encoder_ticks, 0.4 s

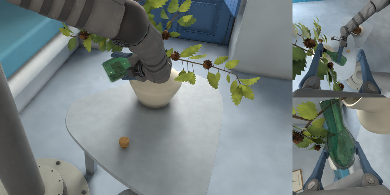R joints 67 18 -128 57 -5 57 -69, 489 25 698, -19 88 -44, 26 -38 -89, 88. L joints 54 53 -61 124 -118 61 -24, 480 55 976, 26 -71 -65, -94 -33 0, 124. Camera 137 -844 1318, 37 67 -64, 89 -45 4
2807,2250,595,2700,1995,2696,1260,88,2663,2647,1356,3460,701,2738,1772,124

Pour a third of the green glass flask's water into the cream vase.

2803,2228,603,2634,1943,2797,1346,79,2662,2647,1356,3460,701,2737,1772,124
